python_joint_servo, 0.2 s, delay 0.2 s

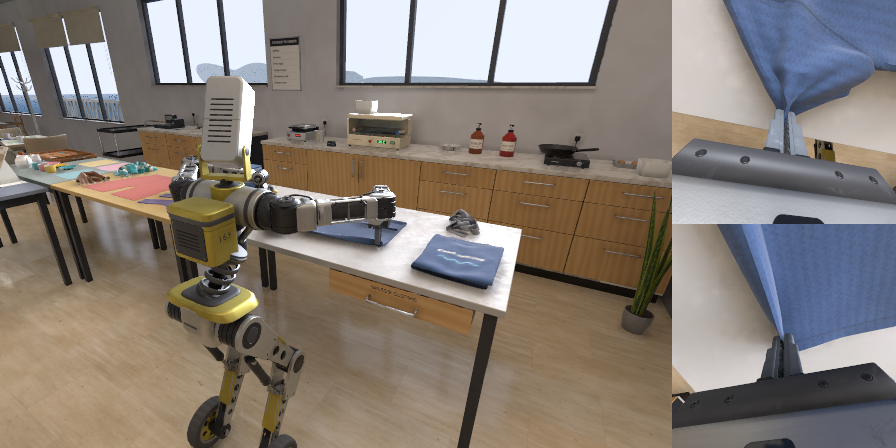R joints 91 47 -100 74 -87 81 -63, 532 -312 852, 0 0 -100, 100 0 0, 3. L joints 98 50 -102 116 -88 82 66, 393 185 882, 0 0 -100, 0 -100 0, 4. Torso joints 350. Base. Camera -684 -803 1448, 81 46 -37, 50 -87 1
right.servo_j([1.585, 0.812, -1.743, 1.290, -1.514, 1.416, -1.095])
right.gripper.move(0.003)
left.servo_j([1.711, 0.866, -1.783, 2.024, -1.535, 1.437, 1.143])
left.gripper.move(0.004)
torso.move(0.350)
base.move(0.000, 0.000, 0.000)

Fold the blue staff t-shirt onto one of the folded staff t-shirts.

right.servo_j([1.592, 0.938, -1.748, 1.457, -1.538, 1.410, -1.052])
right.gripper.move(0.002)
left.servo_j([1.719, 0.872, -1.771, 2.152, -1.540, 1.448, 1.266])
left.gripper.move(0.001)
